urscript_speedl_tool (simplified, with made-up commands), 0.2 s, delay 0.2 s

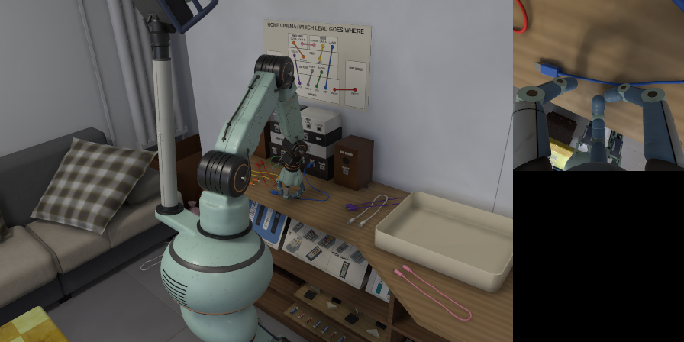R 64 910 1529, -12 98 15, 60 20 -78, 25, tips 0 -43 145, 15 9 133, 0 0 133. Base. Camera 923, -3 45 89, 100 7 0

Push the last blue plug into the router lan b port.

speedl(in_tool([0.004, -0.161, -0.086, 0.09, -0.03, -0.17]), a=5)
rq_move(221)
set_thumb([0.000, 0.070, -0.041])
set_index([0.000, 0.000, 0.000])
set_middle([0.000, 0.000, 0.000])
set_base([0.000, 0.000, 0.00])
